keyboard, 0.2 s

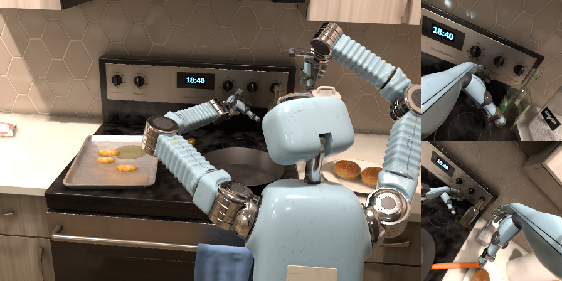R 321 417 1452, 0 100 0, 8 0 100, 108, tips 16 23 126, 25 155 127, 7 155 127, -11 156 122, -28 156 103. L 169 576 1657, 86 47 18, 18 4 -98, 108, tips 16 -23 126, 25 -155 127, 7 -155 127, -11 -155 122, -28 -155 104. Camera 707, 1 39 92, 100 -3 0

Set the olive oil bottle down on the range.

L> a7 r6 s1
